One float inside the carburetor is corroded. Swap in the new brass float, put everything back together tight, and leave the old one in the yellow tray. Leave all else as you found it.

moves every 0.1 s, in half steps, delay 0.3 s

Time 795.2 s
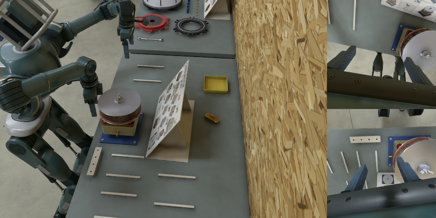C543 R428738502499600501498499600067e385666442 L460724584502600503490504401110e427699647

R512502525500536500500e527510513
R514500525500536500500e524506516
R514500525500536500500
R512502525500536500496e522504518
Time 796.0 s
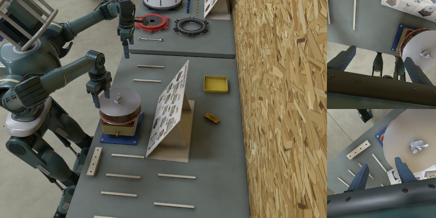C543 R434738513499600501552499585059e397669449 L459724584502600503490504401110e427699647

R505500508502518498500e532564495
R500500502500506498503
hold
R500500500500498500495
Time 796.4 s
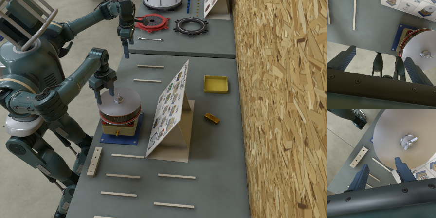C543 R437738518500600502572499569059e408685448 L460724584502600503490504401110e427699647

hold
hold
hold
hold
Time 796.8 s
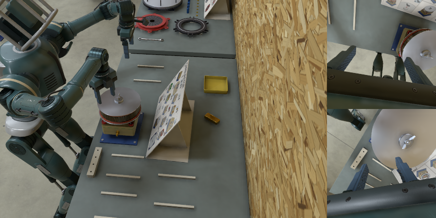C543 R437738518501600502574498568061e410688448 L460724584502600503490504401110e427699647

R500500498500502500500
R501498494498502500500
R505498489496504498500
R506496483496506498500
R506494475496506496500e485484491
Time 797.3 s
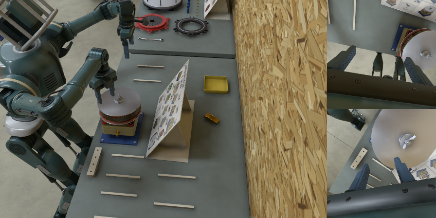C543 R437738518501600502574498567056e410688448 L460724584502600503490504401110e427699647

R507492469494508497500
R509490465491512495500e477478490
R510488459491514495500
R510484453491514495500e470476485
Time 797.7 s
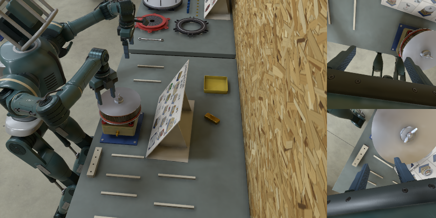C543 R438737514502600499576499565056e408686447 L460724584502600503490504401110e427699647

R511482447491516493500e464470483
R508480441491518493500e460472482
R506478437491520493500e458474480
R503476431491522493500e454474480
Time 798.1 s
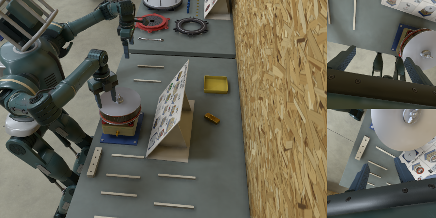C543 R440735505505600492582500557056e402682444 L460724584502600503490504401110e427699647

R499474428491524493500e450476479
R495472426493526493500e446480479
R493472424495526492500e442482477
R488472421495528492500e438486478
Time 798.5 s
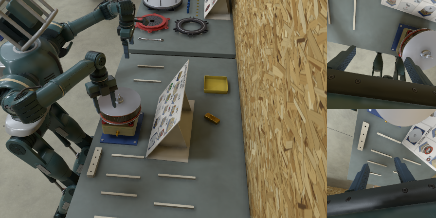C543 R441730490509598485590498543056e392676439 L460724584502600503490504401110e427699647

R482474419497528492500e435490476
R476476422501528492500e433496476
R473480424503528492500e433502476
R469484427503530494500e434510478
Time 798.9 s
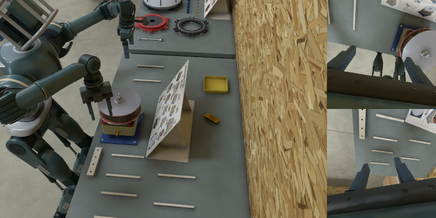C543 R439724473511597479597494524056e379672434 L460724584502600503490504401110e427699647

R465488431508528495500e436516478
R464494435510526495500e436522478
R464500441512526495500e440528478
R463508449514524495500e444536479
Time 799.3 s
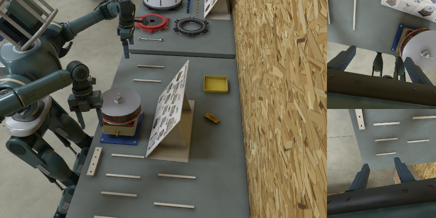C543 R433719456512597479599488502056e364673428 L460724584502600503490504401110e427699647

R466514457516522496500e450540479
R471520467518518496500e458546480
R475524474520516496500e464550481
R478528484522512498500e472554485
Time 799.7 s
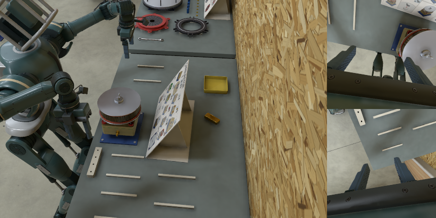C543 R425719443513598486597485482056e351680423 L460724584502600503490504401110e427699647

R485530493522508498500e483554486
R492532503520506500500
R497532512520502500500e501554488
R502530520520498500500e509556489
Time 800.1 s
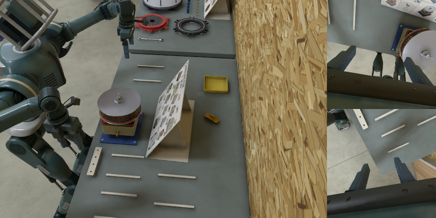C543 R419725437515599501594486468056e342691419 L459724584502600503490504401110e427699647

R508526525518496500500e517552490
R513524533516494500500e525548492
R516520539514490501500
R518516542512488501500e538536496
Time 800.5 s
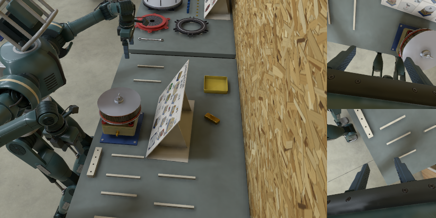C543 R418732440516597516593491464056e342704416 L460724584502600503490504401110e427700647

R520512544510486501500e540524498
R521508548508486501500e544518500 Le500500500
R519506548504484502500e546512502
R521496554502482502500e557506503
